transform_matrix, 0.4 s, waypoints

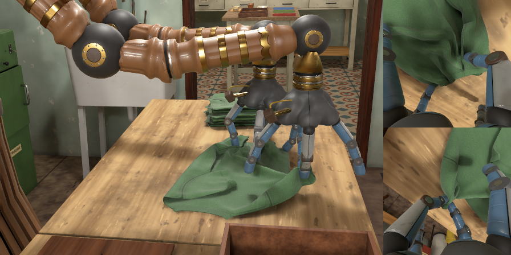R 800 -253 61, 0 0 -100, 8 100 0, 0, tips 0 -11 179, 116 0 177, 1 9 179, -116 0 177. L 736 -3 20, -3 -4 -100, -98 19 2, 113, tips 0 68 179, 146 0 157, 0 -64 178, -146 0 157. Camera 611 -1205 500, -5 94 -34, 100 4 -3
right matrix: -0.997 0.082 0.004 0.800 0.082 0.997 -0.005 -0.253 -0.005 -0.005 -1.000 0.061; gripper: 0.000; thumb: 0.000 -0.011 0.179; index: 0.116 0.000 0.177; middle: 0.001 0.009 0.179; ring: -0.116 0.000 0.177
left matrix: -0.190 -0.981 -0.025 0.736 -0.981 0.191 -0.043 -0.003 0.047 0.017 -0.999 0.020; gripper: 0.113; thumb: 0.000 0.068 0.179; index: 0.146 0.000 0.157; middle: 0.000 -0.064 0.178; ring: -0.146 0.000 0.157

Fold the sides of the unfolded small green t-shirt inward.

right matrix: -0.997 0.082 0.008 0.804 0.082 0.997 -0.005 -0.253 -0.009 -0.005 -1.000 0.057; thumb: 0.000 0.017 0.161; index: 0.117 0.000 0.176; middle: 0.000 -0.029 0.149
left matrix: -0.190 -0.981 -0.031 0.737 -0.981 0.191 -0.041 -0.002 0.046 0.023 -0.999 0.015; gripper: 0.183; thumb: 0.000 0.102 0.176; index: 0.146 0.000 0.158; middle: 0.000 -0.106 0.175; ring: -0.147 0.000 0.157
